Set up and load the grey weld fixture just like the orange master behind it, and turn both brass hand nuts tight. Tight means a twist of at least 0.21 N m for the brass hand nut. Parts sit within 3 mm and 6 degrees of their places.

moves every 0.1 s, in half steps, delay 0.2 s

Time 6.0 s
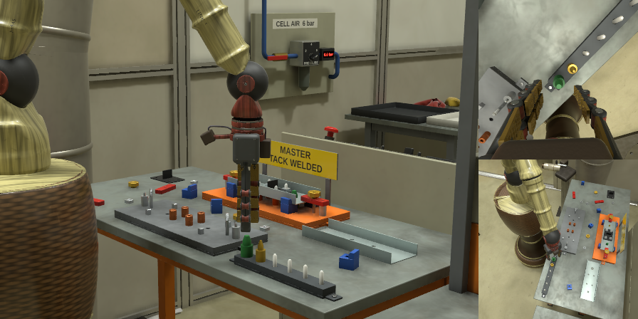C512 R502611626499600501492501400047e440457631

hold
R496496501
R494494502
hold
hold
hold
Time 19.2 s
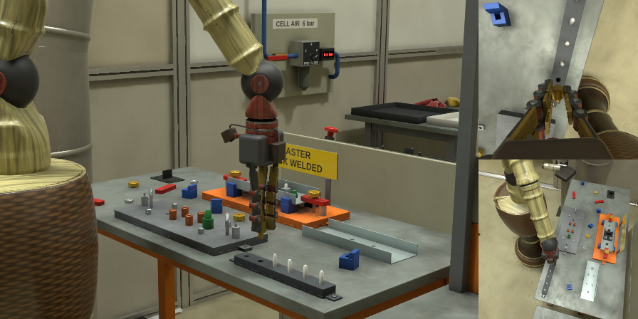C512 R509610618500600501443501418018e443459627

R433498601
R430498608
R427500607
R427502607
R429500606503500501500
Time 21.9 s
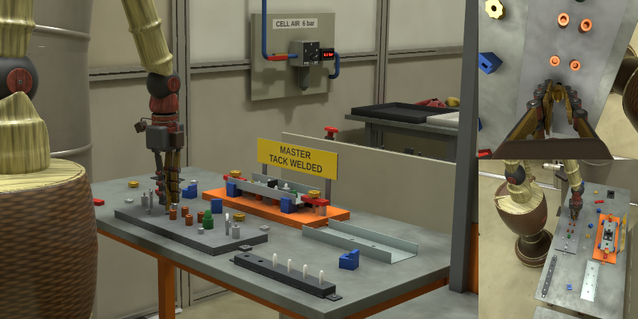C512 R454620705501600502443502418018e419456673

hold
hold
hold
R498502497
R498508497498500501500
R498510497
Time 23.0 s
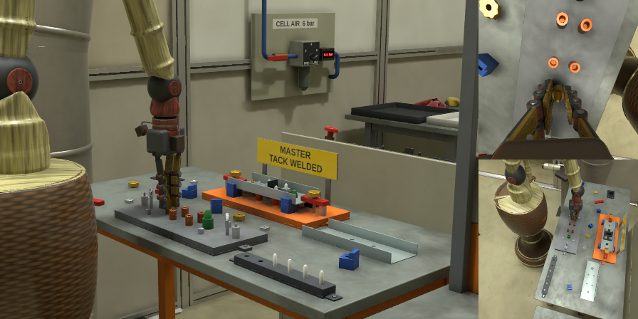C512 R454622704500600501443501418018e421458675

R499512496
R498508497
hold
hold
R498502497500500500514
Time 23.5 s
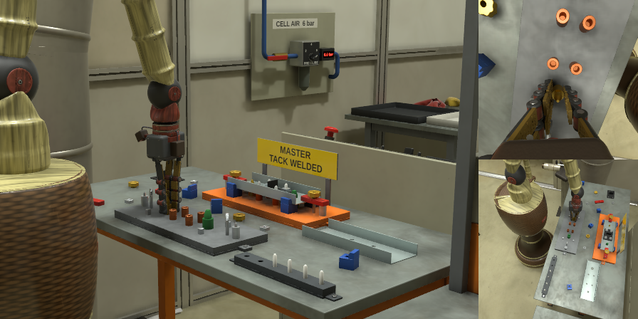C512 R454625704501600501443501418018e423460676

R498502497500500500508
hold
hold
hold
hold
hold
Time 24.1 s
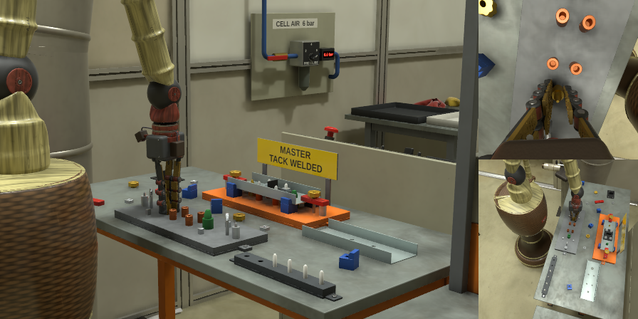C512 R454626704500600501443501418025e423460677

hold
R501472497
R501430497
R506396491
R513386477500498500500
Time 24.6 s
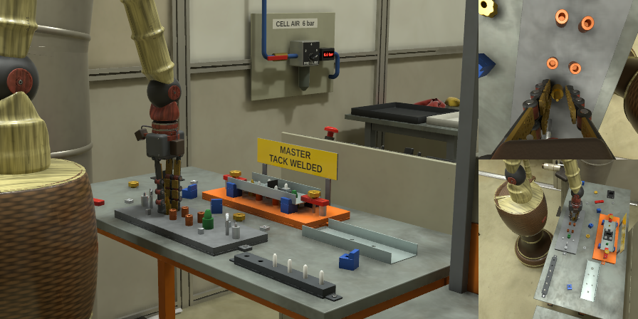C512 R454620704501600501443501418026e419456673

R533410449500492500500
R558450418498482501500
R572484396498470501500
R576500388498458501500
R575504386497450499500
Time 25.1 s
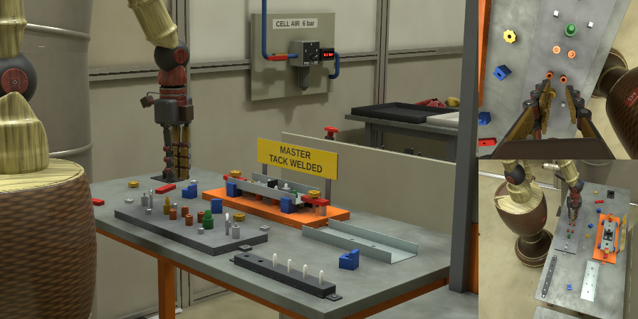C512 R464602689501600502454502411026e414446658

R572506386497446499500
R571508387497444499500
R571508387497444499500
R572508386496446498500
R575510386498446497500
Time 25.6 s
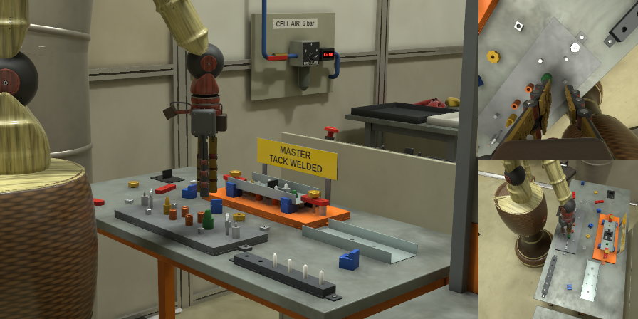C512 R483605661499600502499502400026e425449647

R574510387498444497500
R574508387496444498500
R572508389496448498500
R575512389497450499500
R569516395497458499500
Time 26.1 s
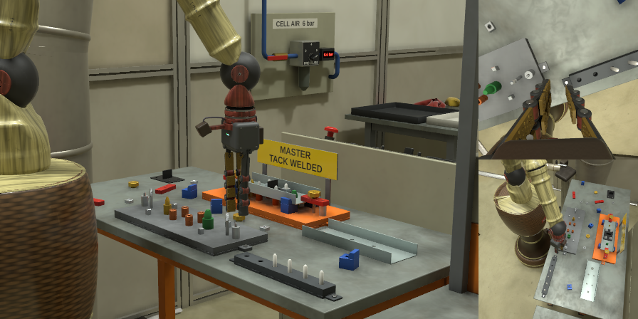C512 R503607632499600501546502411026e438455634

R562520405496472498500
R546526428498484497500
R527532455
R513530477
R504518492
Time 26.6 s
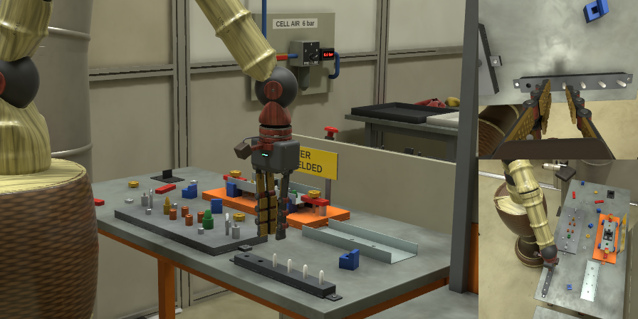C512 R517614612499600501565502424026e449465624

R500506500
hold
R497498499
hold
hold
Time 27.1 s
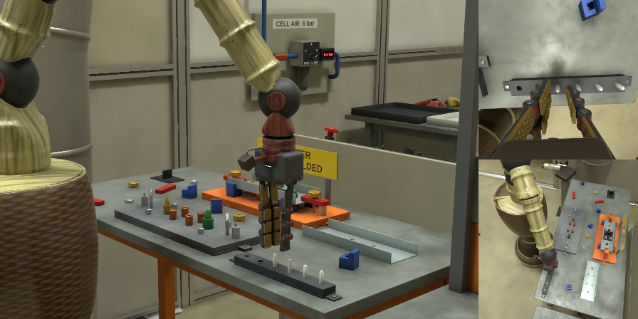C512 R518617611499600500565501424026e451467623

hold
hold
R495496503
hold
R495496503
hold
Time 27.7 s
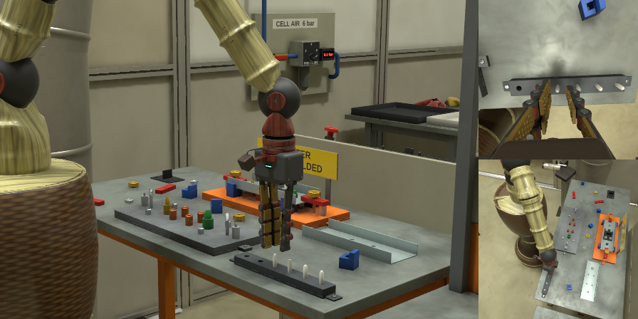C512 R518617611499600500565501424026e451467623

hold
R498518501500500500492
R498538501
R497542502
R498526501
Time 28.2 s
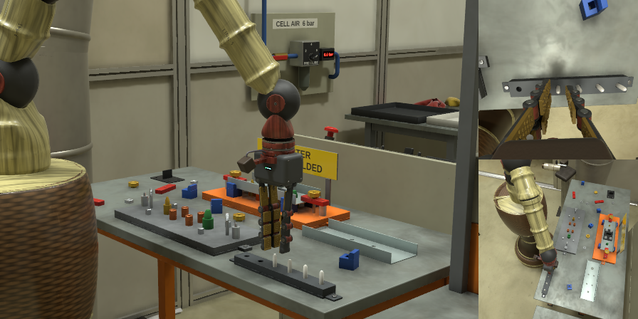C512 R517621611499600500565501424026e453469623

hold
hold
hold
hold
R498498501
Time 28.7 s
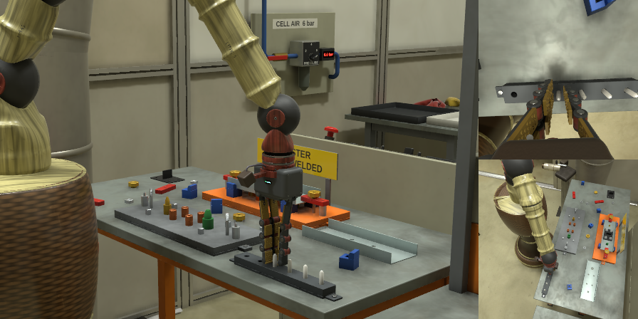C512 R517625611499600500565501424018e455471623

hold
hold
hold
R497496499500500500489
hold
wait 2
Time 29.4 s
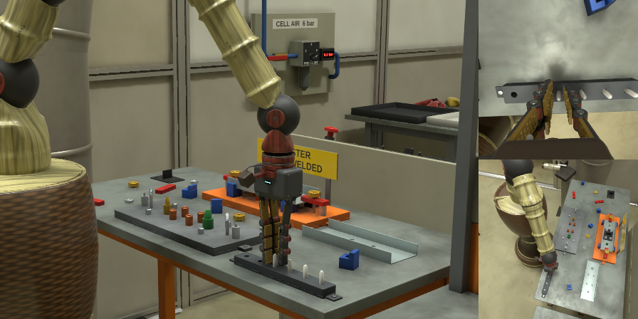C512 R518625611499600500565501424018e455472623

hold
hold
hold
hold
R496482501500500500497
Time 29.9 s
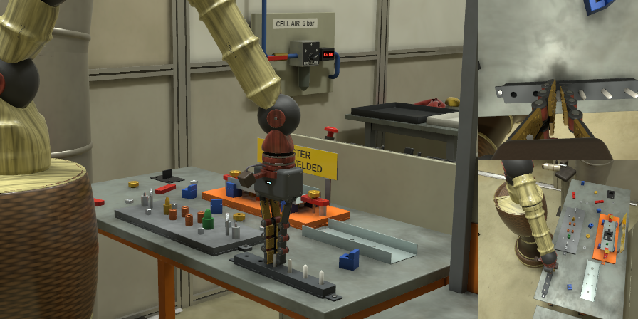C512 R518625611499600500565501424007e455472623

R497454499
R497434499
R498432501
R497446502
R498462501
R498480501
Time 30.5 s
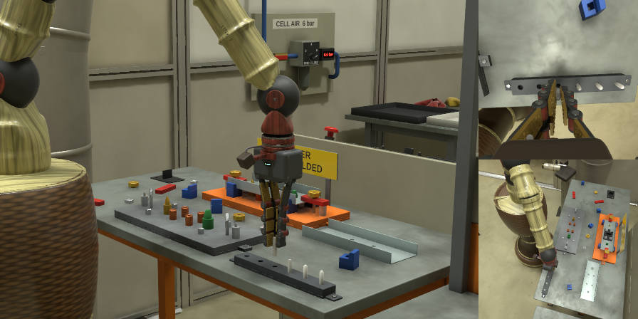C512 R517613611499600500565501424007e448464624

hold
hold
hold
hold
R473490535
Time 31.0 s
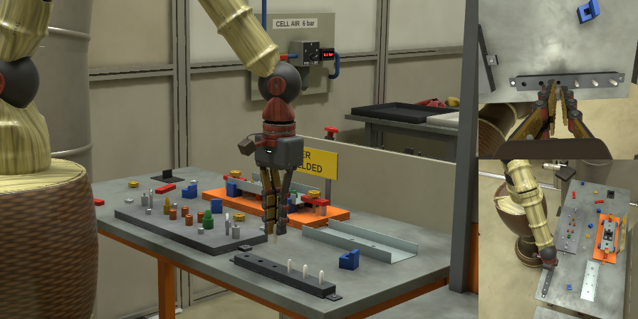C512 R518610611499600500565501424007e448463624

R449484571
R431480598
R427482603
R427488603
R429490601
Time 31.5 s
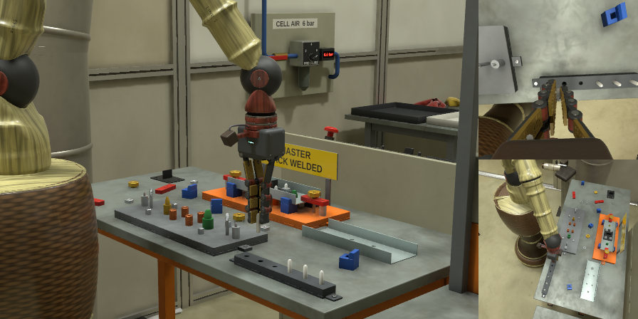C512 R506607628500600500565500424007e439456633

R427492603
R425494604
R425496604
R425494604
R424496602
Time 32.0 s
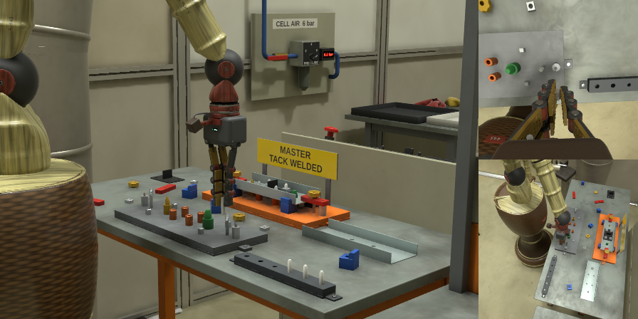C512 R487606655500600499565500424007e427451645

R424498602
R427502603
R430504600e481498547
R435508590e489502544
R445514576e495508542
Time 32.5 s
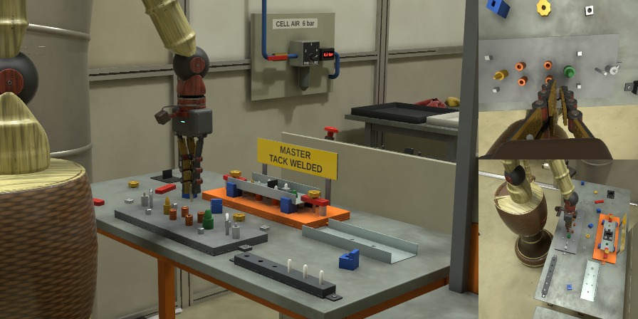C512 R469606682500600499565499424007e418448657

R460524551e506516534
R477530527e518520527
R492524510e520518518
R498512501e516512509
R499502498e509506503
